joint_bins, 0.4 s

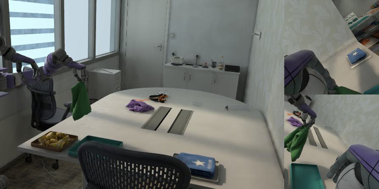R joints 135 34 -50 96 94 -88 16, 501 -46 473, 13 17 -98, 61 77 21, 27, tips 15 26 124, 21 68 125, 4 67 125, -13 69 122. L joints 122 71 -54 106 66 -77 35, 575 353 389, 34 3 -94, -94 -6 -34, 0, tips 16 -35 125, 20 -50 125, 8 -49 126, -13 -47 122. Torso joints 332. Base. Camera 1405 -1200 782, -27 93 -26, 96 29 6

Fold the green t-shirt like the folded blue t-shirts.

128 128 128 128 128 128 128 71 128 128 128 128 128 128 128 128 128 128 128 128 128 128 128 128 128 128 128 0 128 128 128 128 128 128 128 128 128 128 128 128 128 129 154 128
